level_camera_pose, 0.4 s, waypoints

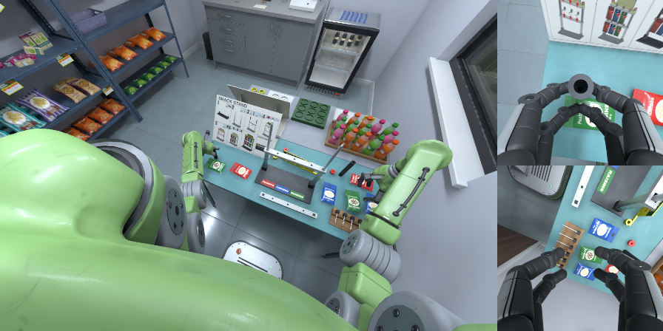R 467 610 246, 0 100 0, -5 0 100, 42, tips 19 -29 146, 18 29 147, -18 28 146, -18 -29 146. L -221 810 588, 14 89 43, 95 1 -32, 17, tips 18 16 145, 18 -17 146, -18 -5 145, -18 5 146. Base. Camera 912, 0 86 51, 100 0 0
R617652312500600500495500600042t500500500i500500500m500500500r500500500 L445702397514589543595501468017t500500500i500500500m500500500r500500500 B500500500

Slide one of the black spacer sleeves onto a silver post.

R617652312500600500495500600041t500501501 L445694397514589543595500468002t500482492i500527487m500525485r500474484
